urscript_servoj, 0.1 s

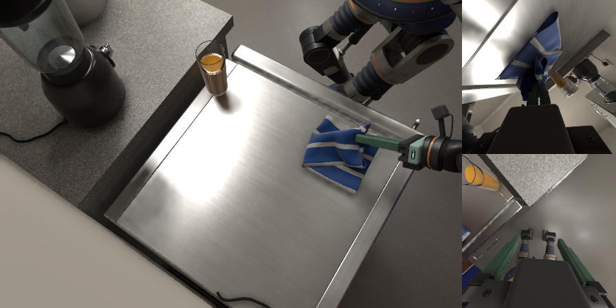R joints 107 5 -74 77 -77 111 -103, 410 16 256, 0 0 -100, 0 -100 0, 80. L joints -39 35 67 99 113 -92 66, 257 482 63, 66 -59 -46, 73 37 58, 3. Torso joints 311. Camera 550 845 941, 0 -41 -91, -98 19 -9
servoj([1.8695, 0.0834, -1.2851, 1.3353, -1.3367, 1.9319, -1.8038]) # right
rq_move(0) # right
servoj([-0.6763, 0.6156, 1.1732, 1.7343, 1.9758, -1.6104, 1.1555]) # left
rq_move(246) # left
set_torso([0.311])

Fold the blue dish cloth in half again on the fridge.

servoj([-0.6770, 0.6055, 1.1681, 1.7306, 1.9709, -1.6108, 1.1419]) # left
rq_move(254) # left
